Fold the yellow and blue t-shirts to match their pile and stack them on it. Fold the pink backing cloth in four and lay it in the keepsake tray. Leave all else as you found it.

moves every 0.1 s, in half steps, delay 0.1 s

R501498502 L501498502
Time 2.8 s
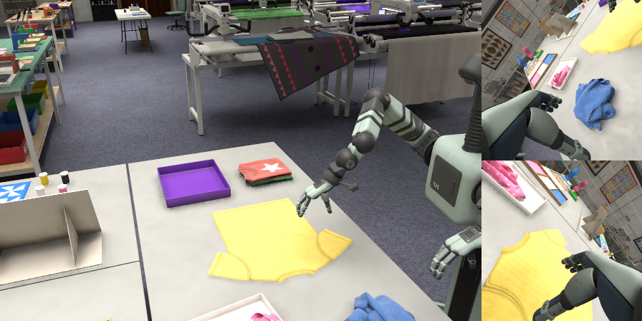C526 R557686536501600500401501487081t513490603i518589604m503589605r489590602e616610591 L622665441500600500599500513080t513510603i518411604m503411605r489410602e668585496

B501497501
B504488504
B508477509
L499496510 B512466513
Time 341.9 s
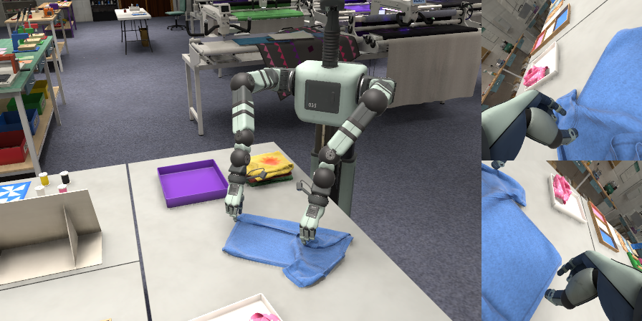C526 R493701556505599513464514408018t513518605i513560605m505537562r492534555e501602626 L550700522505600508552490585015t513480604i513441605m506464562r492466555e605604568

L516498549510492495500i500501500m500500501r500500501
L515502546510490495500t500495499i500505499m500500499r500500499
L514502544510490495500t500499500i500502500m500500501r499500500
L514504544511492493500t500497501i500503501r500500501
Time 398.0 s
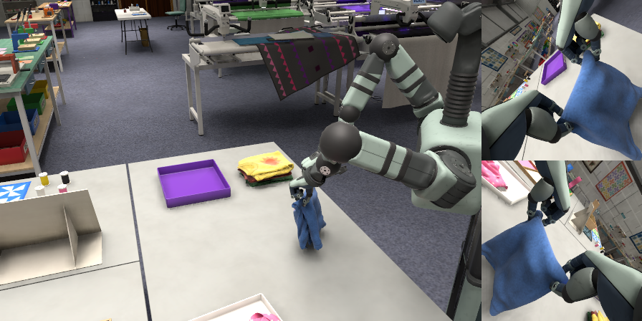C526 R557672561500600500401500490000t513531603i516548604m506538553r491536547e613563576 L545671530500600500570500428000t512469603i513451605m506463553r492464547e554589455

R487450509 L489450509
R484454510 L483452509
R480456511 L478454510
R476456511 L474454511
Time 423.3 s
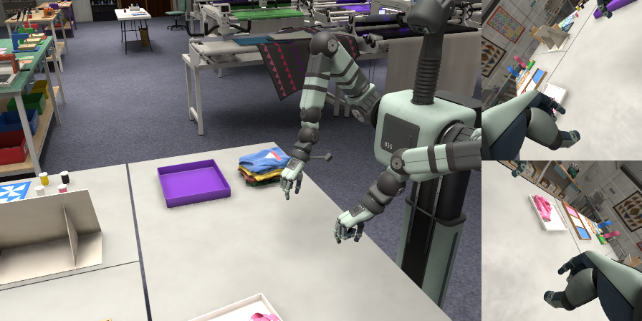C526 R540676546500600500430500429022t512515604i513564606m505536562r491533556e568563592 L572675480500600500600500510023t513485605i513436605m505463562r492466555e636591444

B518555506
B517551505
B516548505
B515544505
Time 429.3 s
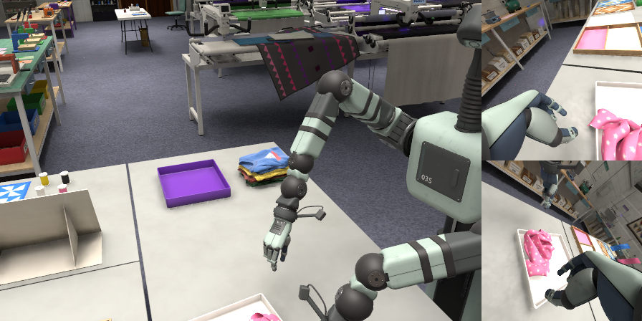C526 R521680467500600500443500418018t513518604i513561606m505536562r491533556e564578523 L525690395467584542535470589014t513479605i513442605m505463562r492466555e614617402

L494512498515472500500i500499500
L495512496515470500500
L494514500512472502500
L494514500508484500500
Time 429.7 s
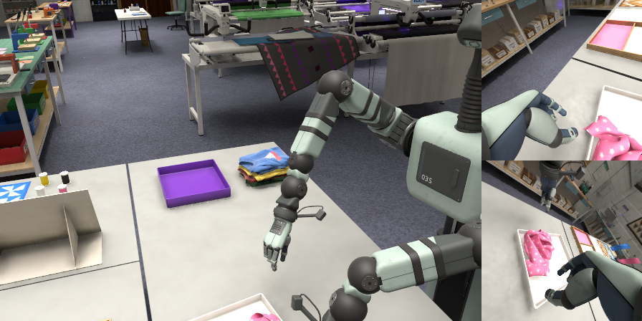C526 R521680467500600500443500418018t513518604i513561606m505536562r491533556e564578523 L523693394457579543516460590015t513480604i513441605m505463562r492466555e611621406

L495514503
L496516507
L495518509
L495522511
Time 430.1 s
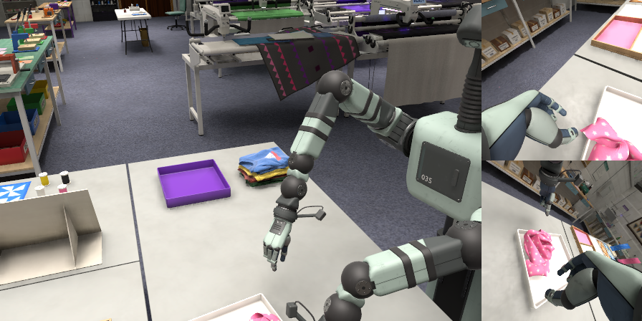C526 R521680467500600500443500418018t513518604i513561606m505536562r491533556e564578523 L521696394455578543512457590015t513480604i513441605m505463562r492466555e608624410

L495524511
L493524515
L495526517
L495528517
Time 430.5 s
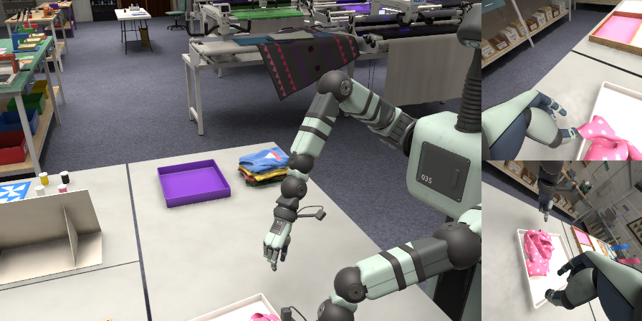C526 R521680467500600500443500418018t513518604i513561606m505536562r491533556e564578523 L518702397455578543512458590015t513480604i513441605m505463562r492466555e605629416

L497526516
L500514513
hold
hold
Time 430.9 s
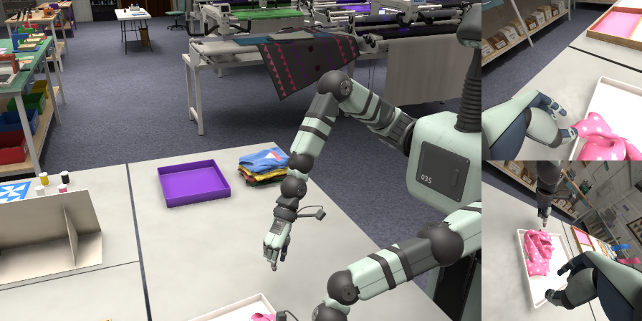C526 R521680468500600500443500418018t513518604i513561606m505536562r491533556e564578523 L516707399455579543512458590015t513480604i513441605m505463562r492466555e602635425

hold
hold
hold
L504508501499498502500e497516516
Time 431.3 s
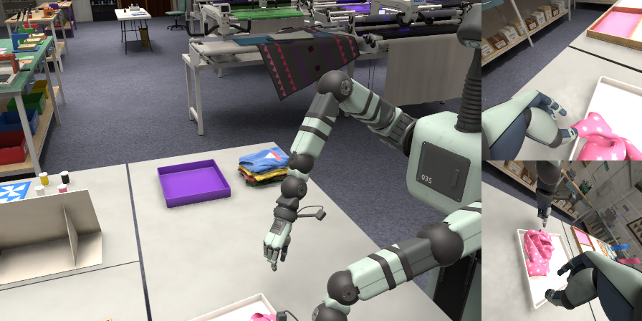C526 R521680467500600500443500418018t513518604i513561606m505536562r491533556e564578523 L517707399455578543512458590015t513480604i513441605m505463562r492466555e602635425

L499514502e497530530
L496514505e499528525
L498512506e503522509
L503514505e505522504
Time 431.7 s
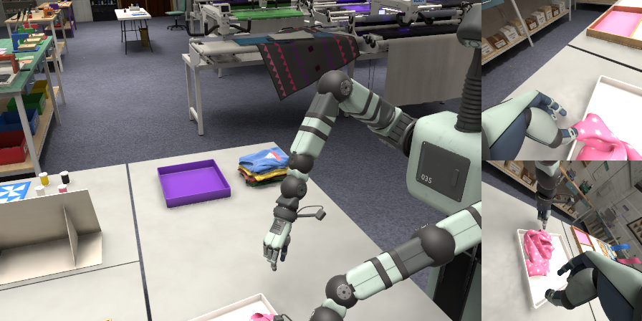C526 R521680468500600500442500418018t513518604i513561606m505536562r491533556e564578523 L515710399455578542511458590015t513480604i513441605m505463562r492466555e601639429

L503512505
L501510504
L502508507500502500500
L501504509e507506490
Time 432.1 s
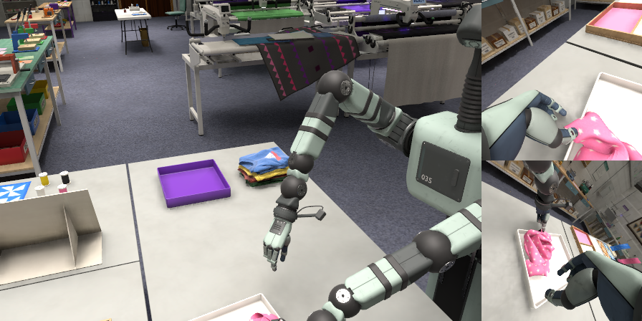C526 R521680467500600500443500418018t513518604i513561606m505536562r491533556e564578523 L514714400455578542512458590015t513480604i513441605m505463562r492466555e602644430

L506504508e502496488
Le500494492
L510500503t499499500
hold
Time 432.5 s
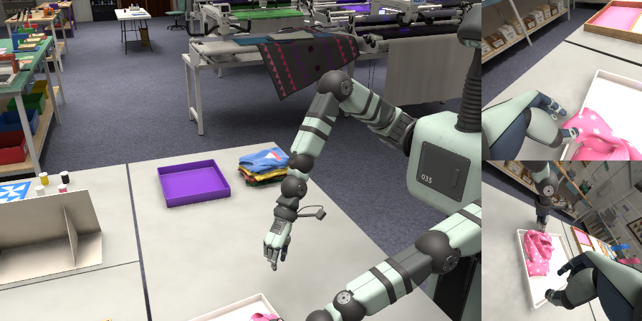C526 R521680467500600500443500418018t513518604i513561606m505536562r491533556e564578523 L513714401455578543512458590016t514481604i513441605m505463562r492466555e603643428

Lt498499500
hold
Lt497498500
L508500502t498498500i500501500
L507500504t499497500i500502500
L506498506t500493499i501507499m500500499r500500499
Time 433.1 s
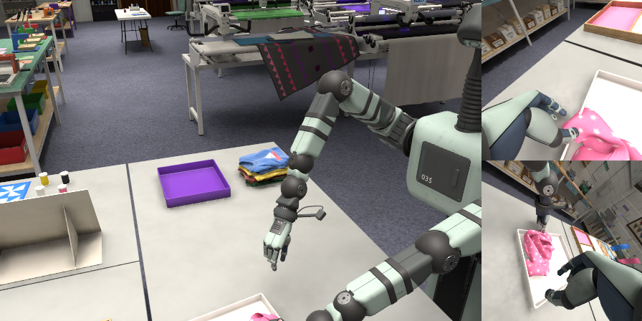C526 R521680467500600500443500418018t513518604i513561606m505536562r491533556e564578523 L513714401455578543512458590016t514481605i513441605m505463562r492466555e603643428

L506498508t500488497i501511497m500500497r500500497
L506496506
L509496505t500488497i501508498m500500497
L509498505t499490497i501506498m500500497r500500498
